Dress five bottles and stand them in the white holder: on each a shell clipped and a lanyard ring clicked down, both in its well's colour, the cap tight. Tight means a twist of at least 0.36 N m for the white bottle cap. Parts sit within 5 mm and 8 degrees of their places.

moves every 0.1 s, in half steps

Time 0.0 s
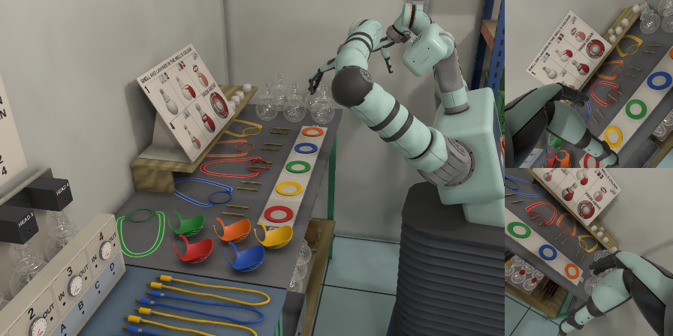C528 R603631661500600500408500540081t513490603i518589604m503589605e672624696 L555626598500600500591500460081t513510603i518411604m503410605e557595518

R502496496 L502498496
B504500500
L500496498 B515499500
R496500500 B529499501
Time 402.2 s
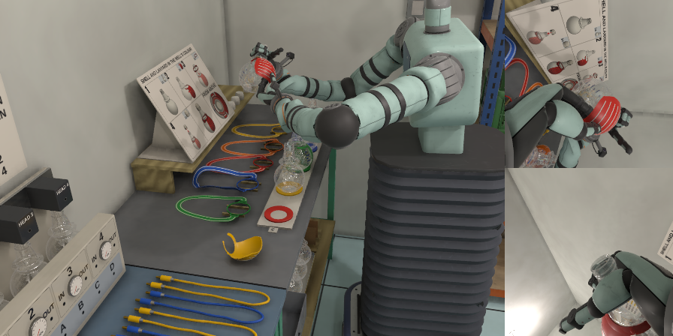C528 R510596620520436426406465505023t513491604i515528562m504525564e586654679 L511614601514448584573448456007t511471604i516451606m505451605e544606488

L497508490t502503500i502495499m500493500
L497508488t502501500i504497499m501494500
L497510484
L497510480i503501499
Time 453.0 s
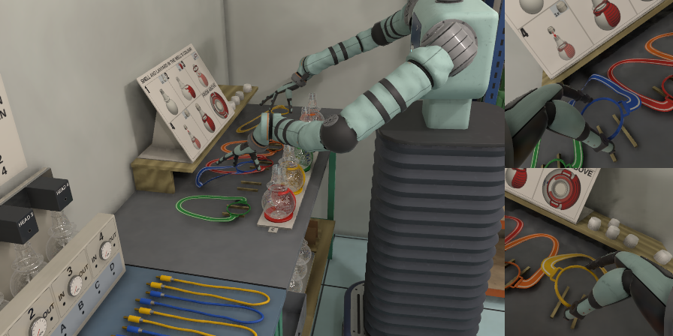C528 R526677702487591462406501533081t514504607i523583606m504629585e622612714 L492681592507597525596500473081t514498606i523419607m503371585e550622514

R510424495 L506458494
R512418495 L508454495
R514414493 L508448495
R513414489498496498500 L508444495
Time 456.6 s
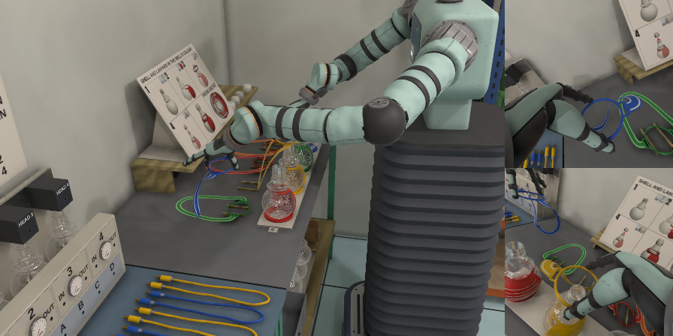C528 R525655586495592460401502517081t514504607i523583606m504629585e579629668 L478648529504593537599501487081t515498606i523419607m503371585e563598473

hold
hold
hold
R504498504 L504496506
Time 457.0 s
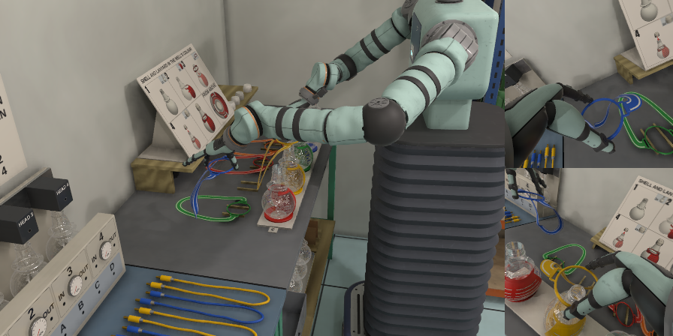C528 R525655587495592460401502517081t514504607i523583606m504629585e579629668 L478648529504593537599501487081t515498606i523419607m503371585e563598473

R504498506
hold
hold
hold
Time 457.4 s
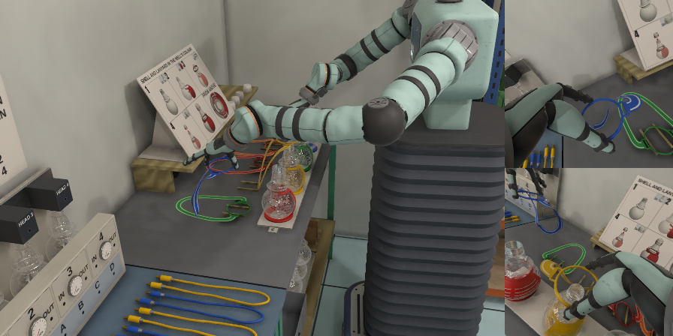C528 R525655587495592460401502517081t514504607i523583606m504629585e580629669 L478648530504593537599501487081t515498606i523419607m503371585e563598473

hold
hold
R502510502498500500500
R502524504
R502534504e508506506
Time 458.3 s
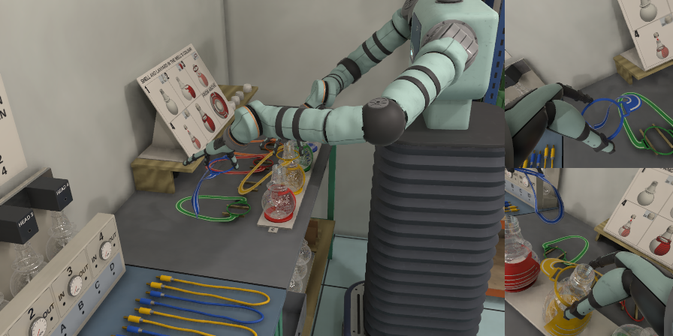C528 R525670587495591460401502516081t514504607i523583606m504629585e583633669 L478648530504593537599501487081t515498606i523419607m503371585e563598473

R504530500
R502524502
R502520502
R502516502
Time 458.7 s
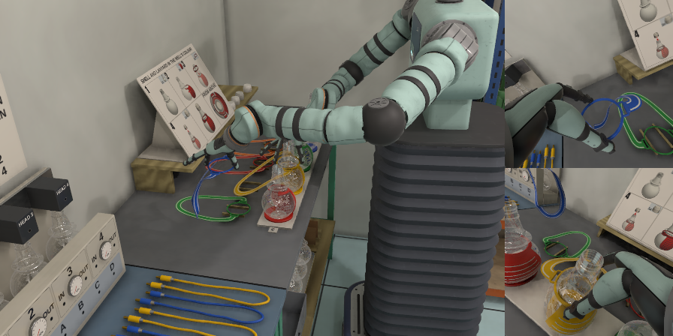C528 R525676587495591460401502516081t515504607i523583606m504629585e585635668 L478648530504593537599501487081t515498606i523419607m503371585e563598473

R502514502
R502512502
R502512502
R504510500
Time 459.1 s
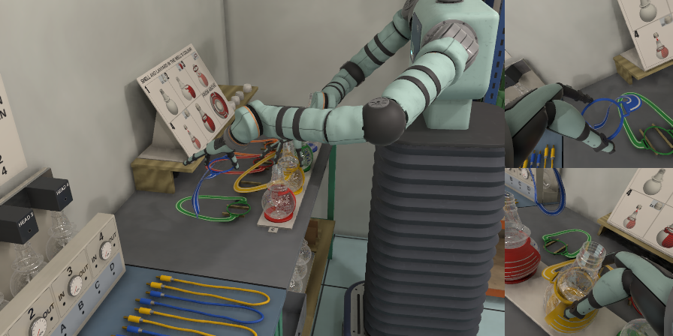C528 R525678588495591459401502517081t515505607i523583606m504629585e586635668 L478648530504593537599501487081t515498606i523419607m503371585e563598473

R504510500
R502508500
R502506498500500500500
R502506498
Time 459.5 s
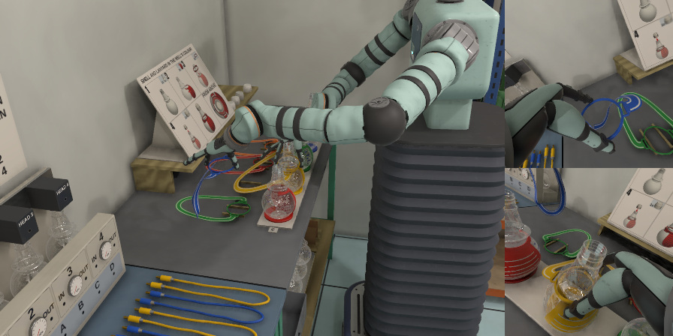C528 R525679588494591459401501517081t515505607i523583606m504629585e586636668 L478648530504593537599501487081t515498606i523419607m503371585e563598474

hold
Rt503507501
hold
Rt503492498i500504499
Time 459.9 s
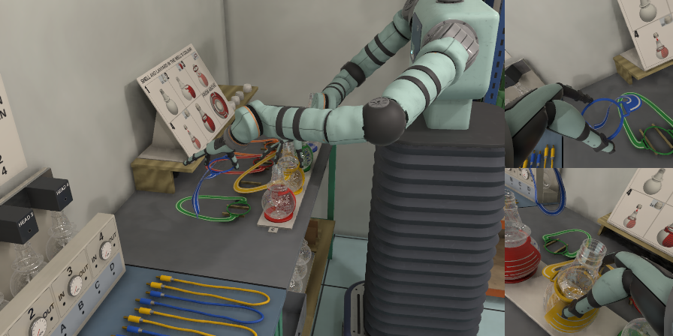C528 R525679588494591459401501517081t517504607i523584606m504629585e586636668 L478648530504593537599501487081t515498606i523419607m503371585e563598474

Rt503492498i501506498
Ri501506498
Rt502495499i501506497
Rt502498499i501504498
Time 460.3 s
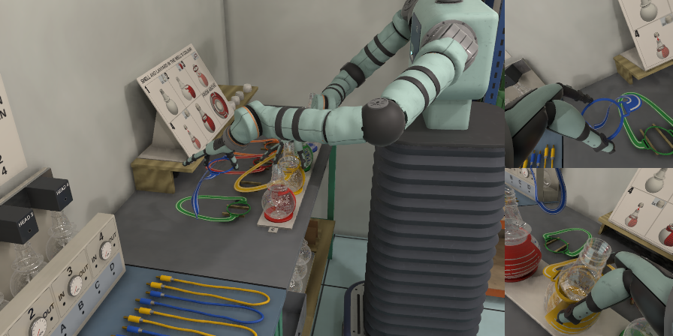C528 R525680587495591459401502516081t520496605i524590604m504629585e586636668 L478648530504593537599501487081t515498606i523419607m503371585e563598473

Rt501499500i498504498
Ri497503499
Rt499500501i497503499
Ri497503499
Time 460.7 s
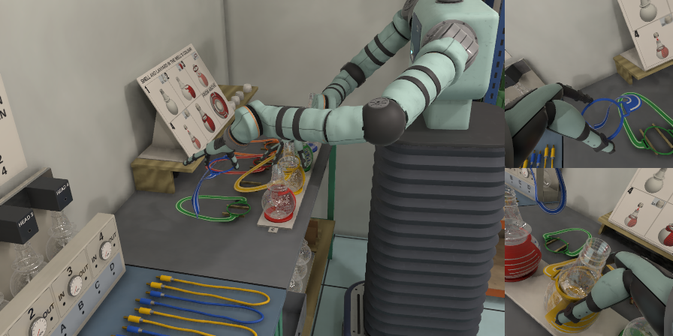C528 R525680587495591459401502517081t521495605i521592603m504629585e586636668 L478648530504593537599501487081t515498606i523419607m503371585e563598473

Ri497502499
hold
hold
R502490502
R502482502e492490505
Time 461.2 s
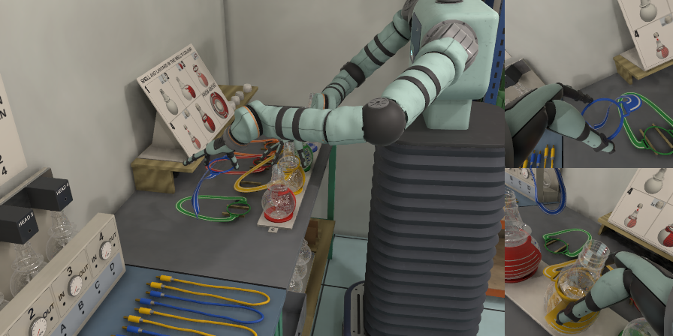C528 R525679587495591459401502517081t520496605i518591603m504629585e586636668 L478648530504593537599501487081t515498606i523419607m503371585e563598473

R502476502
R502472502
R502470502
R502472500
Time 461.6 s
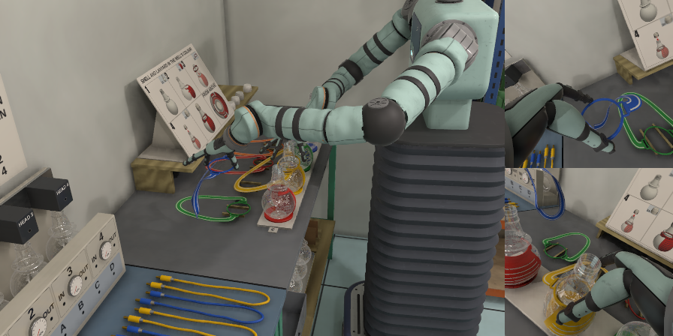C528 R525673587495591459401502517081t520496605i518591603m504629585e584634669 L478648530504593537599501487081t515498606i523419607m503371585e563598473

R502482502
hold
hold
hold
R493492512
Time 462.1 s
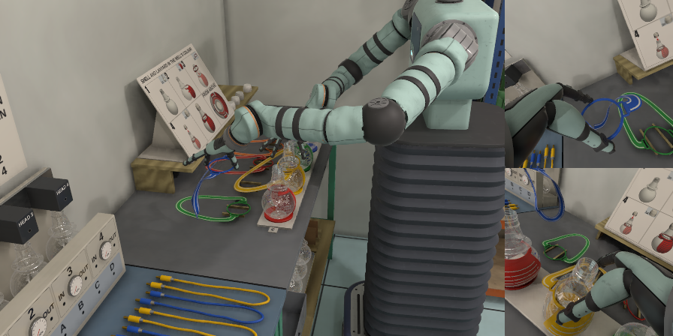C528 R525672588495591459401502517081t520496605i518592603m504629585e584634669 L478648530504593537599501487081t515498606i523419607m503371585e563598473

R485488523
R482488527
R480490527
R480490525
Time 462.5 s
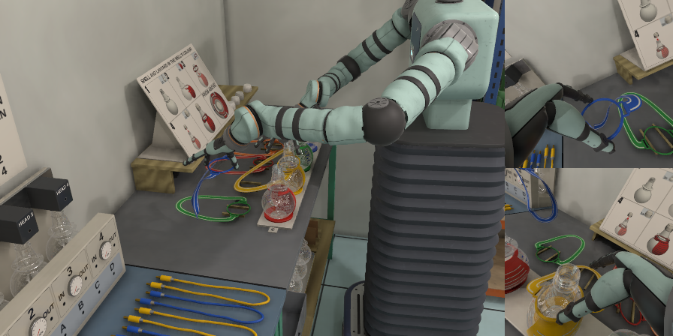C528 R521670593495591459401502516081t520496605i518592603m504629585e583631672 L478648530504593537599501487081t515498606i523419607m503371585e563598473

R485492521
R491502513
R500510506e498496504
R504510502
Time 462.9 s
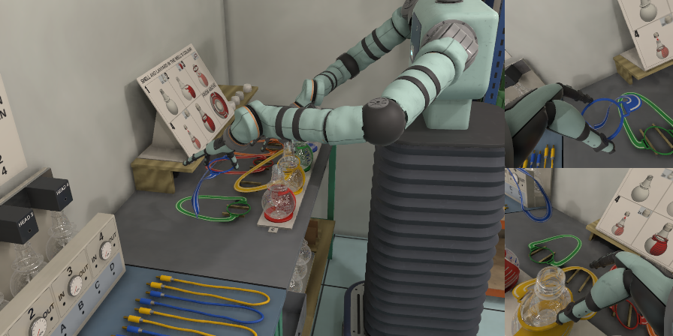C528 R518670595495591459401502516081t520496605i518592603m504629585e582630674 L478648530504593537599501487081t515498606i523419607m503371585e563598473

R504508502
R504506502
R504506504t501499500
R504506504
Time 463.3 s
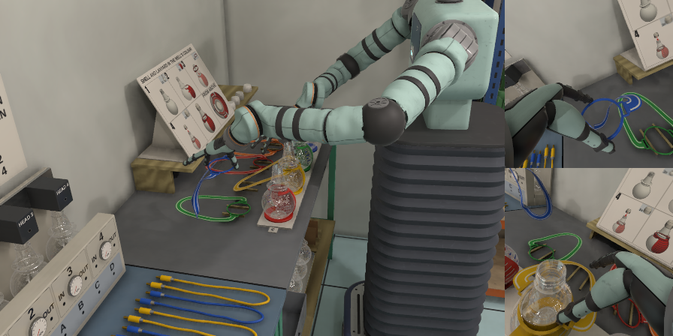C528 R518673596495591459401502517081t520496605i518592603m504629585e583630674 L478648530504593537599501487081t515498606i523419607m503371585e563598473

R506504504
R506504504
R504504504t499500500
hold
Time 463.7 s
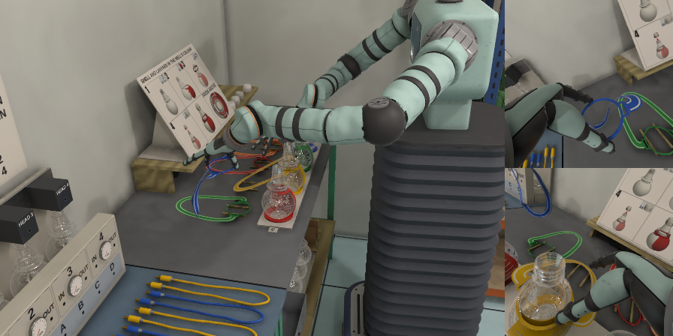C528 R519675597495591459401502517081t521495605i518592603m504629585e584631674 L478648530504593537599501487081t515498606i523419607m503371585e563598473

hold
hold
R504500502
R506500504
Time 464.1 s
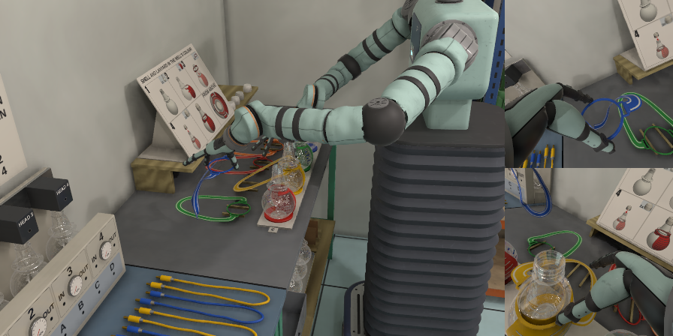C528 R519675597495591459401502517081t520495605i518592603m504629585e584631674 L478648530504593537599501487081t515498606i523419607m503371585e563598473

R506494506
R508486506
R508476506
R506472506
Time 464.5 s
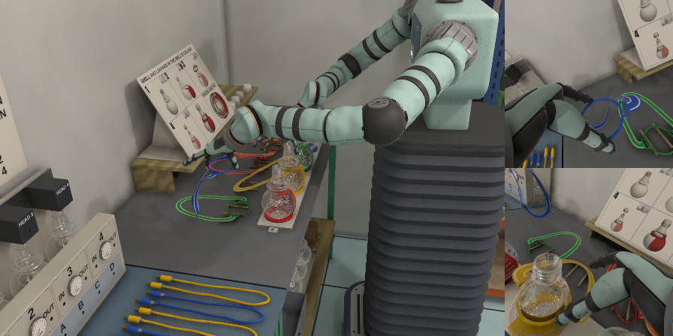C528 R520672598495591459401501517081t520495605i518592603m504629585e585630676 L478648530504593537599501487081t515498606i523419607m503371585e563598473

R504480504
hold
hold
hold
R507498486m500500501
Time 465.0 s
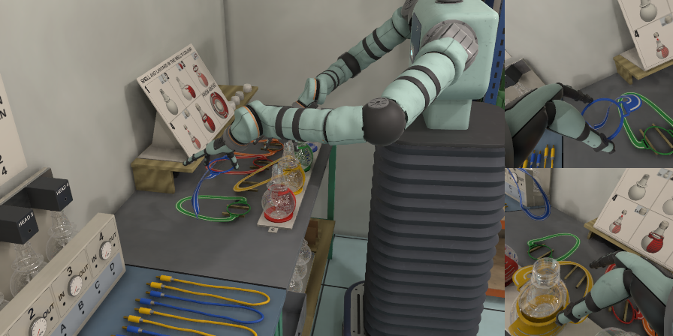C528 R520670598495591459401502517081t520495605i518592603m504629585e584630677 L478648530504593537599501487081t515498606i523419607m503371585e563598473

R514496471498498502500
R518496465498496502500m500500501
R518498465m500501499
R516500469500498502500m500502498e495504480
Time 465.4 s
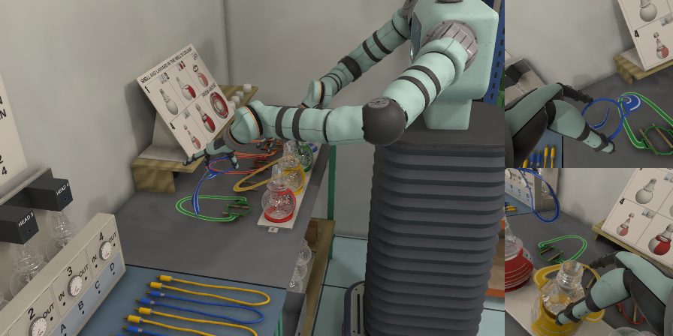C528 R523670591495591458401501515081t520495605i518592603m504629586e584632672 L478648530504593537599501487081t515498606i523419607m503371585e563598473

R514502475
R509508489m500502498
R504512498
R502514500
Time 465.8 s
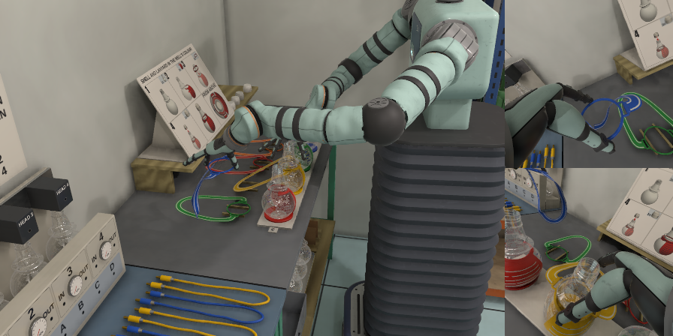C528 R525673587494591458401500514081t520495605i518592603m504631584e584633669 L478648530504593537599501487081t515498606i523419607m503371585e563598473

R502512502
R502506502m500500501
hold
Rm499500500
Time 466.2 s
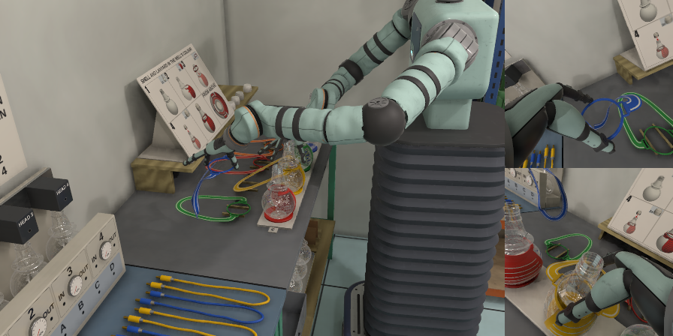C528 R525675587494591458401500514081t520495605i518592603m504631584e585634669 L478648530504593537599501487081t515498606i523419607m503371585e563598473

Rm500502498
Rm500502498
Rm500501498
Rt498499499i499496501m500499500
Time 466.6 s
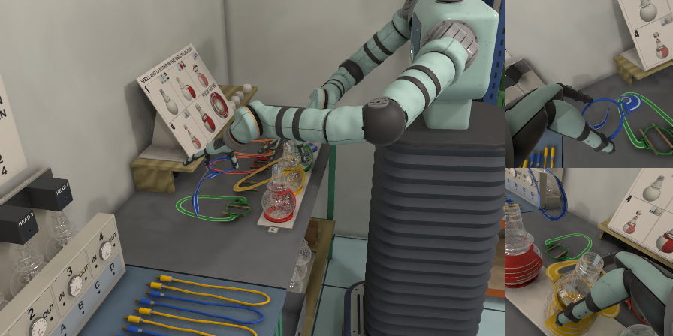C528 R525675587494591458401500514081t520495605i518592603m504631583e585634669 L478648530504593537599501487081t515498606i523419607m503371585e563598473

Rt496499499i500499500m500501498
Rt496510502i501495502m500502498
Rt500508502i502494502m500502498
Rt502508502i502494502m500502498
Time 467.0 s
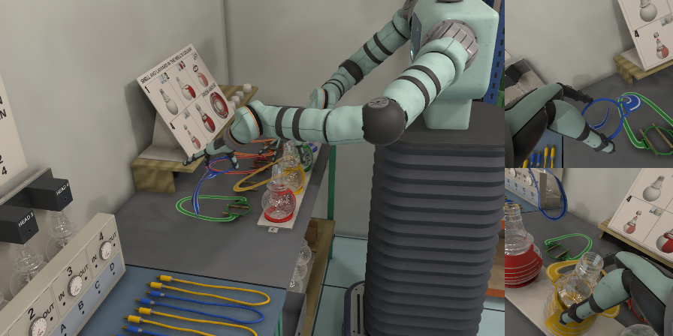C528 R525675587494591458401500514081t517500606i519585606m504631583e585634669 L478648530504593537599501487081t515498606i523419607m503371585e563598473

Rt501508502i502494502m500501499
Rt499509501i501494501
Rt498509501i500494501
Rt497509501i500494501
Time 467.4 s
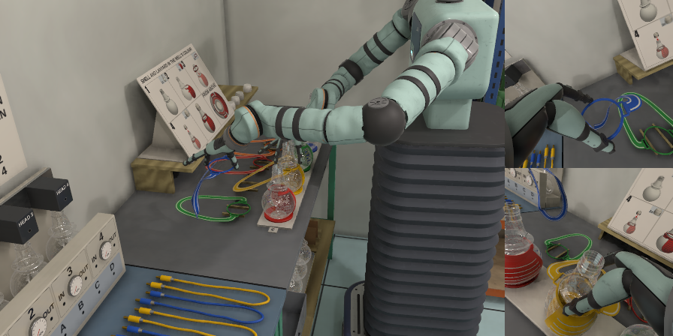C528 R525675587494591458401500514081t517507607i521579607m504632582e585634669 L478648530504593537599501487081t515498606i523419607m503371585e563598473

Rt499509501
Rt501508501
Rt503507501
hold
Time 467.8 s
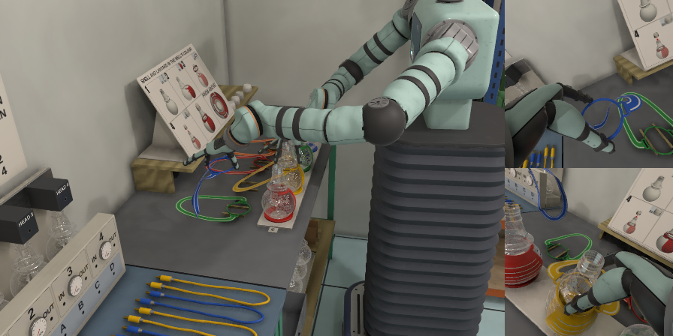C528 R525675587494591458401500514081t517508607i521579607m504632582e585634669 L478648530504593537599501487081t515498606i523419607m503371585e563598473

Rt501507501i500493501
R502500502
R504504502
R504506502
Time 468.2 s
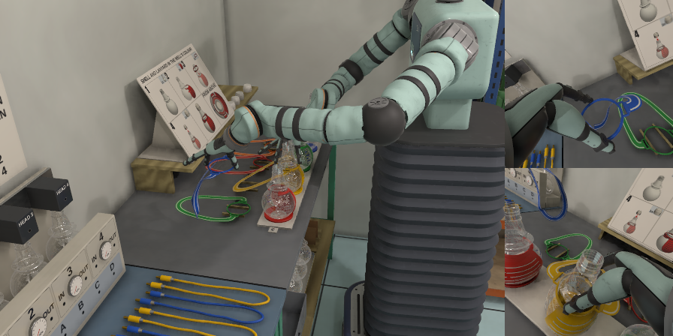C528 R525675587494591458401500514081t518508607i522579607m504632582e585634669 L478648530504593537599501487081t515498606i523419607m503371585e563598473

R502506500
R502508500
R502508500
R500508502
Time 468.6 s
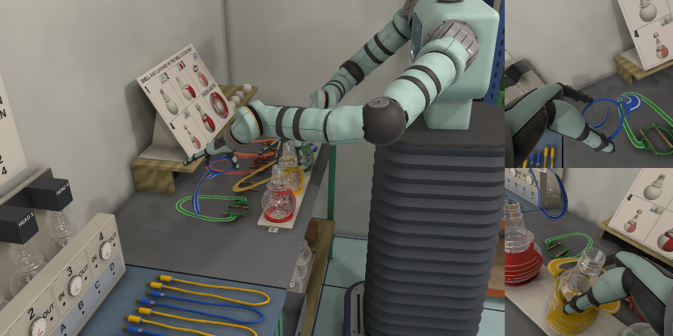C528 R525676587494591458401500514081t518508607i522579607m504632582e585634669 L478648530504593537599501487081t515498606i523419607m503371585e563598474

R500508502t497508501
Rt496508501
Rt496507501i499494501
hold
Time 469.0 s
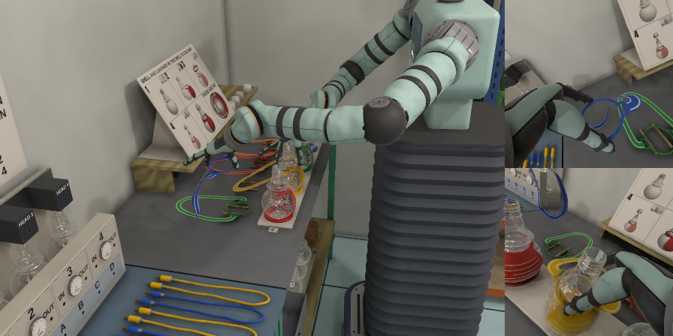C528 R525676587494591458401500514081t517507607i522579607m504632582e585634669 L478648530504593537599501487081t515498606i523419607m503371585e563598474

hold
hold
hold
hold
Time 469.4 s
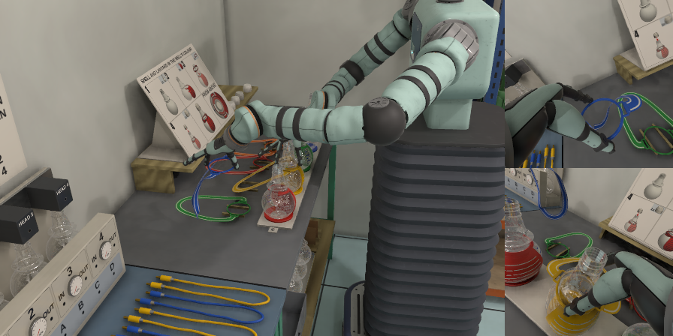C528 R525677587494591458401500514081t516507607i522578607m504632582e585635669 L478648530504593537599501487081t515498606i523419607m503371585e563598474

Rt501507501
hold
R502506500t501507501
R502508500500500498500t500508501i499495501
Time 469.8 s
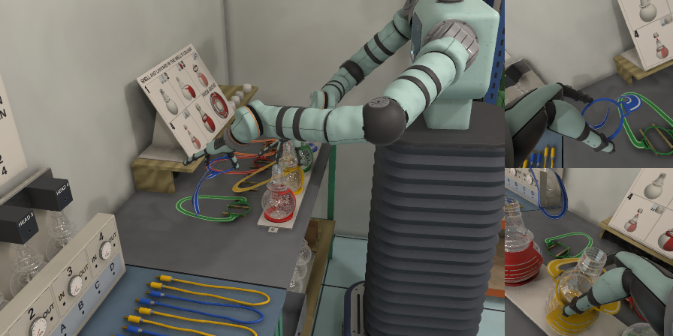C528 R525677587494591458401500514081t518506607i522578607m504632582e585634669 L478648530504593537599501487081t515498606i523419607m503371585e563598474

R502508502500500496500t498508501
R502508502500500496500t494505500
R500510500t495505500
R500512500500500496500
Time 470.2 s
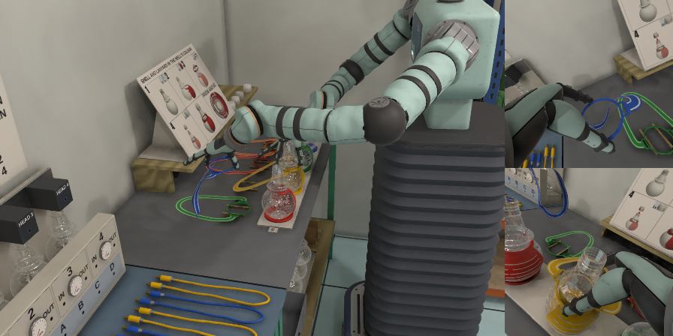C528 R525677587496591458401502514081t517506607i523579607m504632582e585634669 L478648530504593537599501487081t515498606i523419607m503371585e563598474

Ri499495501
hold
hold
R504504502
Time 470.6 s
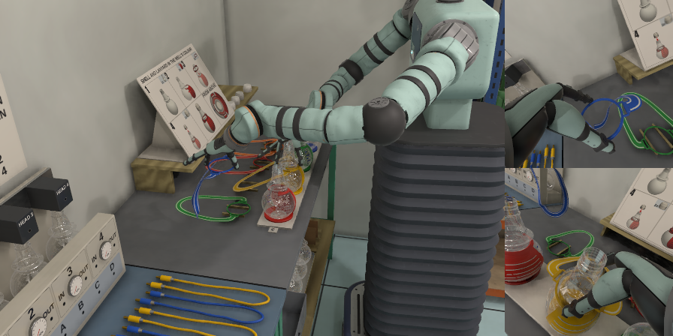C528 R524677587498590457401504514081t517505607i523579607m504632582e584634668 L478648530504593537599501487081t515498606i523419607m503371585e563598474

R504498502
R504494500
R504492500
hold
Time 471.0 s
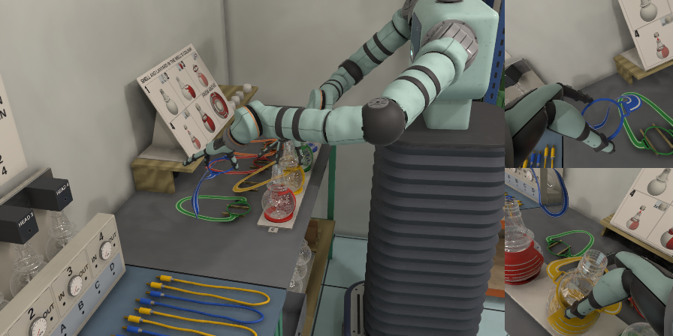C528 R525676587498591458401504514081t513506607i522578608m504632582e584634669 L478648530504593537599501487081t515498606i523419607m503371585e563598473

R502494502t501505501
hold
hold
hold
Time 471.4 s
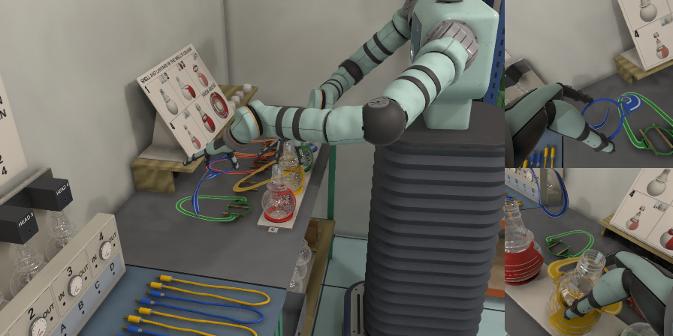C528 R525676587498591458401504514081t514505607i522578608m504632582e584634669 L478648530504593537599501487081t515498606i523419607m503371585e563598473

Rt497495499i500498501
Rt497492498i498506499
Rt497491498
Rt498489497i498506499
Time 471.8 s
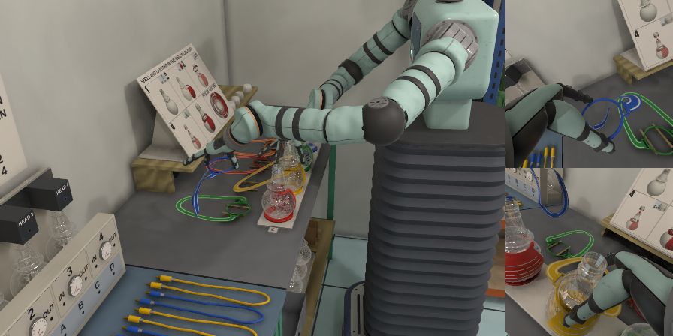C528 R525676587498591458401504514081t511497605i520581607m504632582e584634669 L478648530504593537599501487081t515498606i523419607m503371585e563598473

Rt499494498i499505498
Rt499495498i499506498
Rt499497499i499506498
Rt500498500i498503500
